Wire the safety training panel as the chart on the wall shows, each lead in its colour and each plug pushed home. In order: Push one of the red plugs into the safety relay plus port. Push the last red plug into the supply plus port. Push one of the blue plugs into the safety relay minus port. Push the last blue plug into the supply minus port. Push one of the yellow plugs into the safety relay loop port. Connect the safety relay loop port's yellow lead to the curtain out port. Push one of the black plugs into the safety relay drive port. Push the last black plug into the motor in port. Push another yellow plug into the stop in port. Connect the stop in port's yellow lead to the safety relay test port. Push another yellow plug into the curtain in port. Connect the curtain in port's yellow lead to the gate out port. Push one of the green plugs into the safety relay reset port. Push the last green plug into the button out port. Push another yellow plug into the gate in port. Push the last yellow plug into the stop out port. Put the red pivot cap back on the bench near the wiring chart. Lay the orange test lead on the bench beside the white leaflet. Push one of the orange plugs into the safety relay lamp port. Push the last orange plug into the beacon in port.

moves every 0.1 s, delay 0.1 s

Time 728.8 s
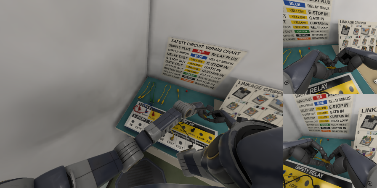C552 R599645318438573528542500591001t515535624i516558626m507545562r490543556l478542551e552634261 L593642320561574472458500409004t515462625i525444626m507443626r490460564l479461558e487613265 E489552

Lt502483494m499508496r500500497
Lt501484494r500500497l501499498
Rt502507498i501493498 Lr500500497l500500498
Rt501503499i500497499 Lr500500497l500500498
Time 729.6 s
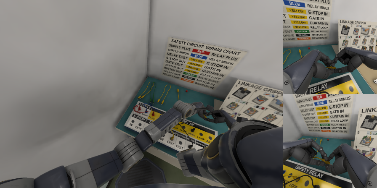C552 R599645318438573528542500591005t515533624i516560626m507545562r490543556l478542551e552634261 L593643320561574472458500409003t515462625i525445626m506443626r490459557l479460552e487613265 E489552

Rt500494500i499506500m500500502r500499502l500500502 Lr499499499l500499499
Rt500493500m500497505r500498506l500499503
Rt501494500m500498508r500499505l501497504
Rt501498500m500497506r500499503l501498505 Li498509497r500499499l500499499
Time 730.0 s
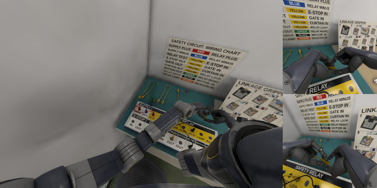C552 R599645318438573528542500591013t515527624i515566626m507544566r490541559l478541553e552634261 L594643320561574472458500409003t514462625i525445626m506443626r490458557l478459552e487613265 E489552

R500499498t500502500m500501506r500498504l500500503
R502496497l500500503
R504493497m500501503r500499503 L498498499
R507489495r500500502 L491496500501499503500
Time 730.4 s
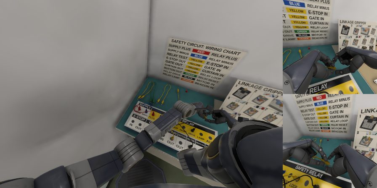C552 R600643318438573528542500591012t515527624i515566626m507544573r490539564l478539558e554634262 L593642320561574472458500409002t514462625i525446626m506443626r490458556l478458551e487613265 E489552

R510486493500500499500l500500501 L482494500503498507500
R509484494498500495500r500501501 L471493500503497509500
R507484495495500490500 L462494499503497511500t502483494m500509496r500499500
R507480495494500488500 L454495499504497512500t502481493i497509496m500510495
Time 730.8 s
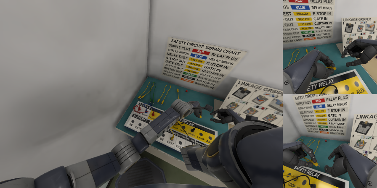C552 R605637316444579526542500591012t515528624i515566626m507543574r490540566l478539559e558633266 L581640321552583478462498407002t514462625i525446626m506443626r490457556l478458551e482618263 E489552

R509475494495500488500 L449496499504498511500t502480493i497510496m499511495
R508478495495500488500 L448498499503498511500m499511495
R506485496494500488500 L448499499502498511500
R503492497496500493500 L448499498502498510500
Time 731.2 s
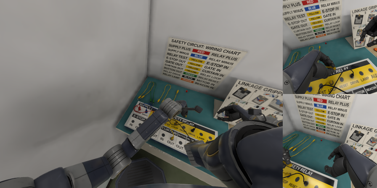C552 R609629314458589520542500591012t515528624i515566626m507543574r490540566l478539559e562632269 L561639321540590483466498406001t514461625i525448626m506442626r490457556l478458551e475623261 E489552

L448499498503498509500
L448500498503498510500
L448500498503498510500
L448500498503498510500
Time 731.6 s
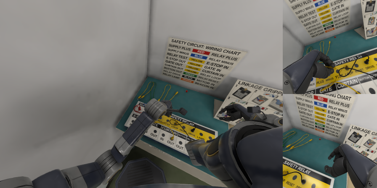C552 R610628313461591517542501591012t515528624i515566626m507543574r490540566l478539559e564631270 L538639321527596489470497405001t514461625i525448626m506442626r490457556l478458551e466628256 E489552

L448501499502498510500
L448501499503498511500
L448502498503497512500
L449503498503497513500
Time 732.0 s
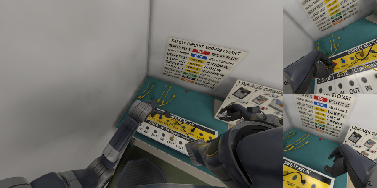C552 R610628314461590517542501591012t515528624i515566626m507543574r490540566l478539559e564631270 L512640321510599495475497403001t514461625i525448626m506442626r490457556l478458551e456632249 E489552

L450505499504497514500
L455508498505496516500
R499499499500500499500 L462512498505496517500
L473518498504497513500
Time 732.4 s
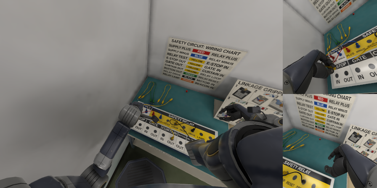C552 R610628314461591518542500591012t515528624i515566626m507543574r490540566l478539559e564631270 L493643321491600501480499402001t514461625i525448626m506442626r490457556l478458551e452634244 E489552

L483523499502498508500t502486495i497506498m500509496
L491523499501499504500
L497519499501500502500
L499511499
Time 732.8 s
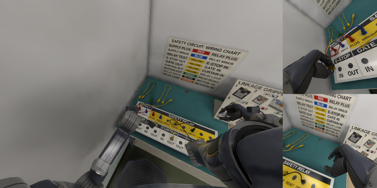C552 R610628314462591517542500591012t515528624i515566626m507543574r490540566l478539559e564632270 L486654321479598503483500401002t514461625i524447626m506442626r490457556l478458551e448635237 E489552

hold
hold
hold
hold
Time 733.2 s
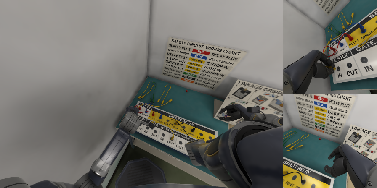C552 R610628314462591517542500591012t515528624i515566626m507543574r490540566l478539559e564632270 L486654321479598504483500402002t514461625i524447626m506442626r490457556l478458551e448635237 E489552

hold
R499500499 L500500500
hold
hold
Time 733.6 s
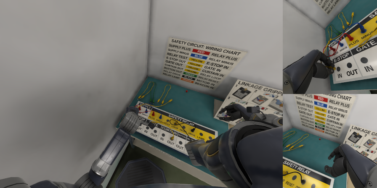C552 R610628314462591517542500591012t515528624i515566626m507543574r490540566l478539559e564632270 L486655321479598504483500402002t514461625i524447626m506442626r490457556l478458551e448635237 E489552

hold
L500501497501500499500
L501502496502500497500
L501503496502500497500
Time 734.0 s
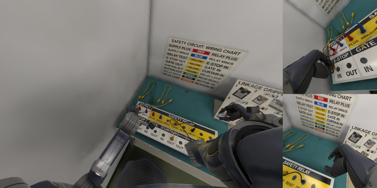C552 R610629314462591517542500591012t515528624i515566626m507543574r490540566l478539559e563632270 L487655320481598505483502402002t514461625i524447626m506442626r490457556l478458551e447635235 E489552

L500503497502500497500
L499503498
L497503501
L496503502
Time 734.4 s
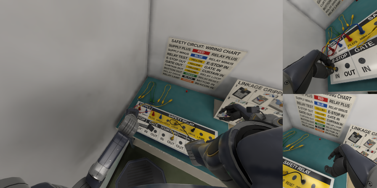C552 R610629314462591517542500591012t515528624i515566626m507543574r490540566l478539559e564632270 L487657321484598507483504402002t514461625i524447626m506442626r490457556l478458551e446635233 E489552

L497503501
L498503500
L499503499t502484495i498507497
L499504498t503483494i498508497m500510496
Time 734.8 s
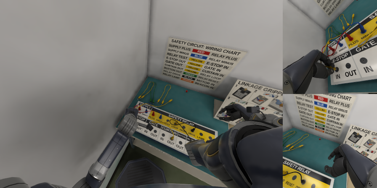C552 R610629314462591517542500591012t515528624i515566626m507543574r490540566l478539559e563632270 L486658321484598507483504402002t514461625i524447626m506442626r490457556l478458551e446635233 E489552

L500504497t503481493i497508496m500511495
Lt503483494i497507497
L499502498t503481493i497508497
Lt503480492m499512494
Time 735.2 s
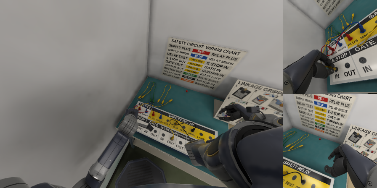C552 R610629314462591517542500591012t515528624i515566626m507543574r490540566l478539559e563632270 L487658321484598507483504402002t514461625i524447626m507441627r490457556l478458551e445635233 E489552

hold
R499499499500498500500 Lt503481493
R498499501501492498500 L499503498t503482494m499512495
R496499504501486496500 L499504498t503483494i498508497
